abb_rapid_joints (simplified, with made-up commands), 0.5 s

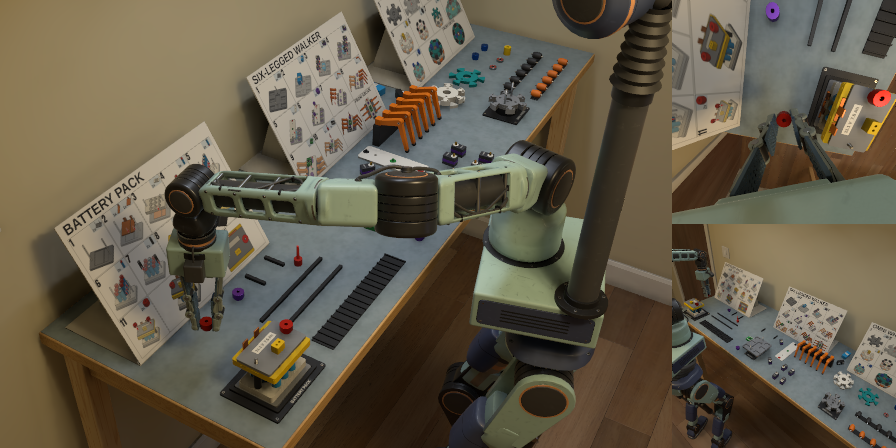R joints -64 70 -73 78 66 78 70, 556 278 109, 1 0 -100, -98 -20 -1, 24. Torso joints 404. Base. Camera 46 1272 1173, 21 -76 -61, -96 -27 1
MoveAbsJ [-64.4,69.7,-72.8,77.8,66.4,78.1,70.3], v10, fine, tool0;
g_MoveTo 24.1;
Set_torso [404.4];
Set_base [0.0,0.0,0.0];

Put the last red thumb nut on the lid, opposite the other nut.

MoveAbsJ [-78.2,61.8,-74.7,88.2,60.4,77.2,52.9], v300, fine, tool0;
g_MoveTo 12.7;
Set_base [-0.2,-0.1,0.0];
